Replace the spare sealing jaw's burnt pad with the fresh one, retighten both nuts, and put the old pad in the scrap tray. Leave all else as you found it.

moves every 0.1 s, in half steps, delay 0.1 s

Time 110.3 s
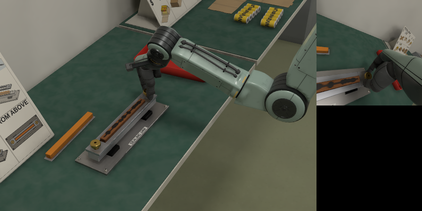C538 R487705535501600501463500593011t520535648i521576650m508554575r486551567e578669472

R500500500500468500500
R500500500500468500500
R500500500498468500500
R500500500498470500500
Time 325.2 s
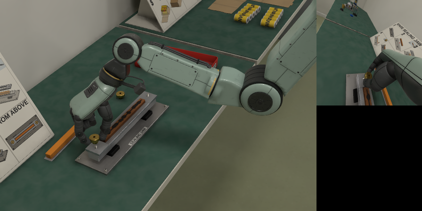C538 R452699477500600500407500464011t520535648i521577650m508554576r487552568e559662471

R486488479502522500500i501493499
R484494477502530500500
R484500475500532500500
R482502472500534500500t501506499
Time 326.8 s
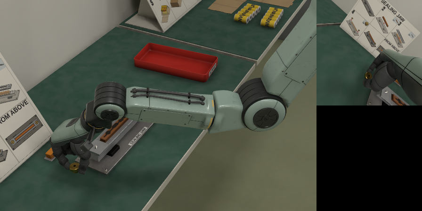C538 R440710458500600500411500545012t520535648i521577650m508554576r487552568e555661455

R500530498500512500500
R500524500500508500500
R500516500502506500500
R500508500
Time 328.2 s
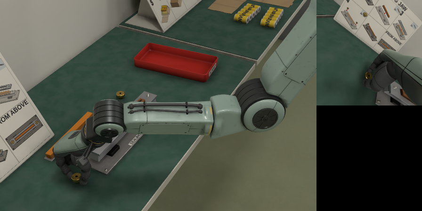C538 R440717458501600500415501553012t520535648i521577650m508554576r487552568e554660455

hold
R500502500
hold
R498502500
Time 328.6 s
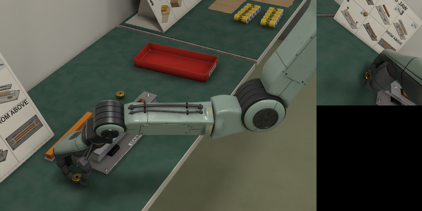C538 R440718458501600500415501553012t520535648i521577650m508554576r487552568e554660455

hold
hold
R502502502
R502504502
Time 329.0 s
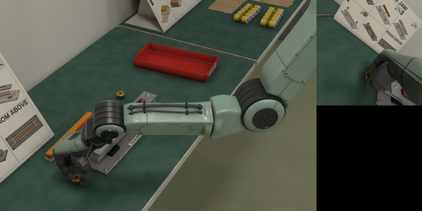C538 R440718458500600500415501553012t520535649i521577650m508554576r487552568e554660455

R500500500
hold
hold
hold
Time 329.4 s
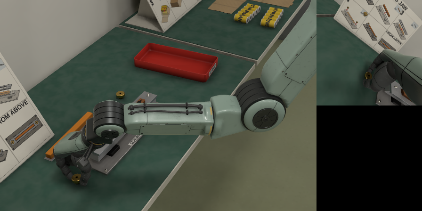C538 R440718458500600500415501553012t520535649i521576650m508554576r487552568e554660455

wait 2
Rt501506499i500495499
R500500500502498502500t500502500i500498500
Rt500499500i500501500
R500500500500500500500
Rt500499500i500501500
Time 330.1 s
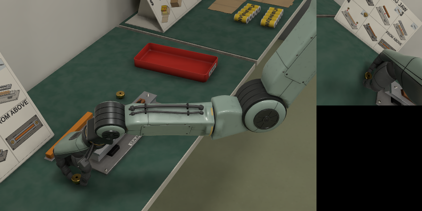C538 R440718458500600501415499552014t520533649i521578650m508554576r487552568e554661454

Rt500499500i500501500
Rt500497500i500503500
Rt500494500i499508500m500500502r500499503
Rt500492500i499510500m500498508r500497507
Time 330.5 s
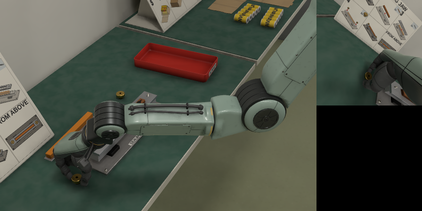C538 R440718458500600500415500552019t519530649i521581650m508554576r487552568e554661455

Ri499507500m500498509r500497508
Rt500497500m500499509r500498507
Rm499500506r500499505
hold
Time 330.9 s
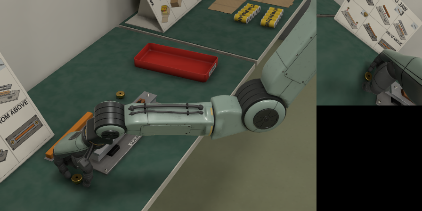C538 R440718458500600500415500552027t519524649i520588650m508552587r487548578e554661455

Rm500500502r500500502
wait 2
R500494500
R500486500
R500474500
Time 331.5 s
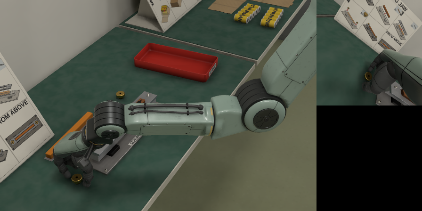C538 R440717458500600500415500552027t519524649i520588650m508552589r487548580e554661455

R502466500
R500454500
R502446500
R507442507
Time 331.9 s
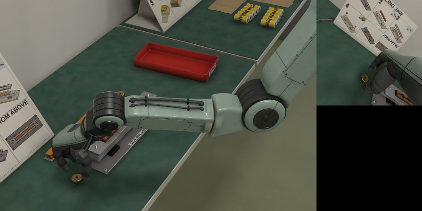C538 R440708458500600500415499552027t519524649i520588650m508552589r487548580e554660454

R515446517t500499500i500501500
R521460534t500498500
R528476548t500499500
R532490555t500497500i499503500
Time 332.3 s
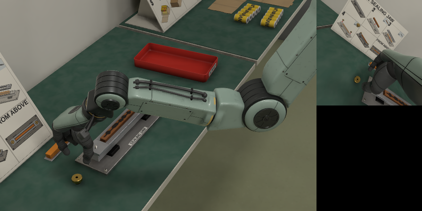C538 R444698463499600500415499552028t519523649i520589650m508552589r487548580e557662457

R534498557t500499500i499501500
R534504555t500496500i500504500
R532504555t500499500i500500499
R532502555t500496500i500503500
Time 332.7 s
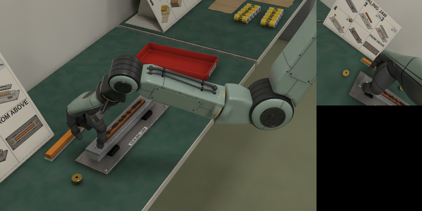C538 R451698475500600500415500552032t519521649i519592650m508552589r487548580e563665461

R532500555t500499500i500501500
R532502555t500496500i500504500
R532502555t500499500i500501500
R534502553t500496500i500504500
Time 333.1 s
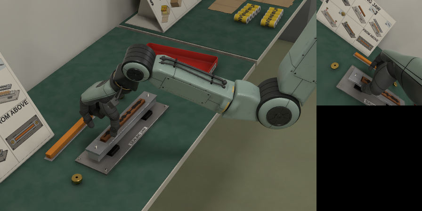C538 R458698487500600500415500552036t519518649i519594650m508552589r487548580e569667465

R534500553t500499500i500501500
R532502551t500496500i500504500
R528500550t500499500i500501500
R523500544t500496500i500504500
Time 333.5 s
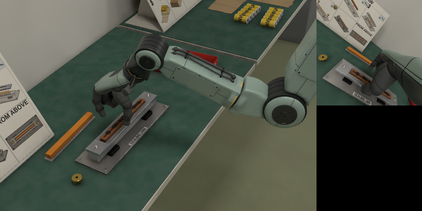C538 R466698499500600500415500552041t519515649i519597650m508552589r487548580e573669468

R519500536t500499500i500501500
R514500523t500496500i500504500
R509500513t500493500i500506500
R504500506i500506500
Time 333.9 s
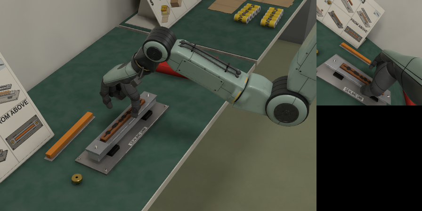C538 R469698506500600500415500552045t519512649i519600650m508552589r487548580e575669469

hold
hold
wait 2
Rt500498500i502504500m499500505
Rt500492501i505510501m498503525
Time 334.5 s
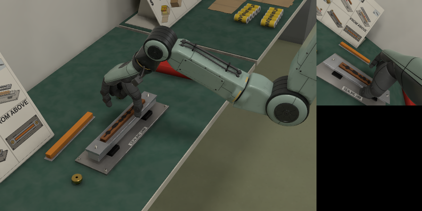C538 R470698506500600500415500552053t519506649i519605650m508552589r487548580e575669469

Rt500485500i507515500m498528549
Rt501484499i507512500m500564553
Rt501489498i507509499m502562534
Ri505505499m502545511
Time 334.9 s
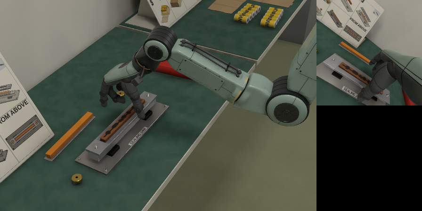C538 R470698506500600500415500552098t520491649i527622650m507594647r487548580e575669469

Rm501520500
hold
Rt500501500i500498500m500499499
R500502500t500505501i500495501
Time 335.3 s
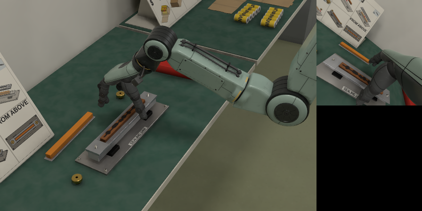C538 R470698506500600500415500552115t520487648i531625649m508625650r487548580e575669469

R500506500t500508502i500498501m500498500
R500512500t499504501i500499500m500499500
R500516500t499505500i500496500m500496500
R498518500i500492500m500492500
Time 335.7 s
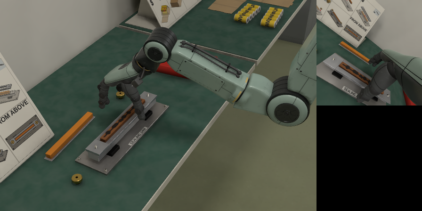C538 R469700506500600500415500552109t520494649i531621650m508622650r487548580e576669469

R498518500t500505500i500490500m500490500
R500518500t500506500i500490500m500489500
R502518500t500509500i500490500m500489500
R500518500t500510500i500490500m500489500
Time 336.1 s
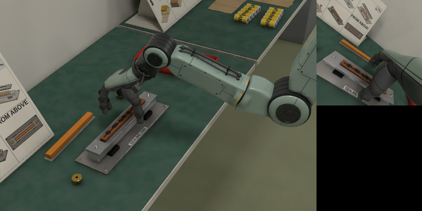C538 R469704506500600500415500552090t519500649i531609650m508609650r487548580e576669469

R500520502t500511500i500491500m500495500
R500520500t500510500i500496500m500495500
R500516500t500503500i500496500m500495500
R500512500t500503500
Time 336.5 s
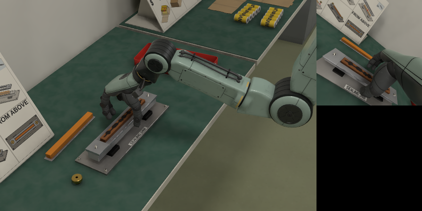C538 R469708506500600500415500552068t519513649i531599650m508601650r487548580e577670468

R500510500t500500499i500499500m500499500
Rt500505500i500498500m500499500r500500498
Rt500501500i500499500r500500501
Rt500502500i500498500m500498500r500500501
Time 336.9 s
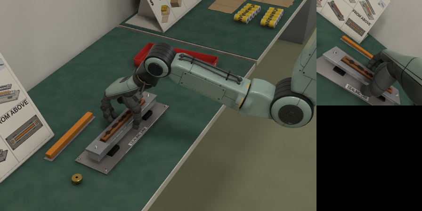C538 R469710506500600500415500552063t519515649i531597650m508597650r487548579e577670468

Rt500499500i500500499m500499500r500500501
Rt500501500i500498500m500499500
R502500500t500502500i500499500m500499500
Rt500508500i500496500m500496500r500500498
Rt500502500i500498500m500497500r499500500
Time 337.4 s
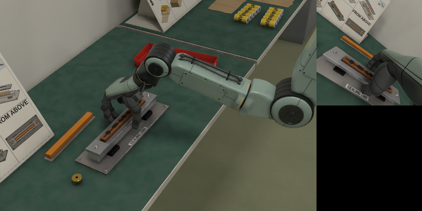C538 R469710506500600500415500552057t520518649i531594650m508595650r487548579e578670468

Rt500504500i500495500m500495500r500500501
Rt500505500i500493500m500493500r500500501
Rt500509500i500490500m500490500
Rt500510500i500495500m500495500
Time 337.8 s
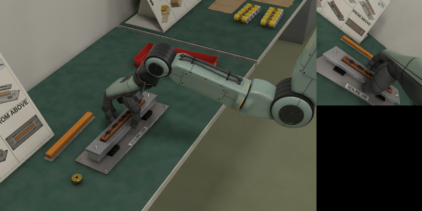C538 R469710506500600500415500552045t520523649i531587650m508587650r486548580e578670468

Rt500502500i500499500m500499500
R502500500t501510498i499496499m500496498r500500497
Rt501518496i499491498m500492497r500500496
Rt501520496i499489498m500490497
Rt501521495i499488497m500488497r500500496
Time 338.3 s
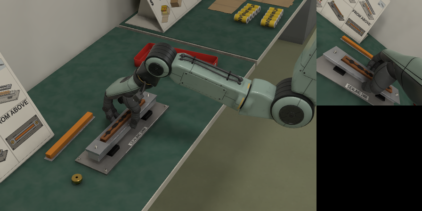C538 R469710506500600500415500552043t520525649i531587650m508587650r486548577e578670468

hold
Rr500500497
Ri499489498r500501497
hold
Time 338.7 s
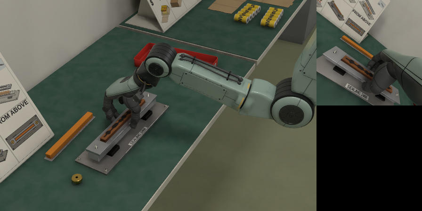C538 R469710506500600500415500552043t520524649i531586650m509586650r486549573e578670468

Rm499490497r500501497
hold
Rr500501497
R500498500
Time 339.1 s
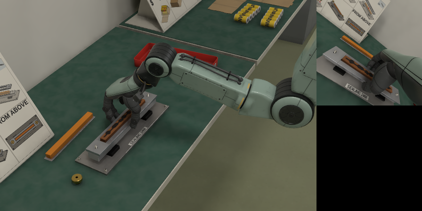C538 R469710506500600500415500552043t520525649i531586650m508586650r486550570e578670468

hold
R500496500r500501499
R500494500
R500490500
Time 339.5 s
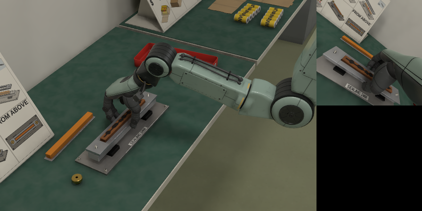C538 R469710506500600500415500552043t520525649i531586650m508586650r486551567e578670468

R500490500
R500490500
R500488500
R500488500
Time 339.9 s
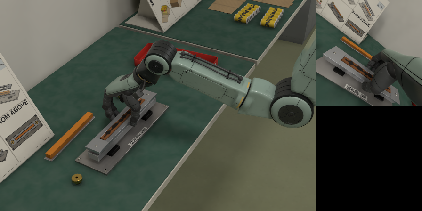C538 R469707506500600500415500552043t520525649i531586650m508586650r486551567e577670468

R500490500
R500490500
R502488500
R502488500
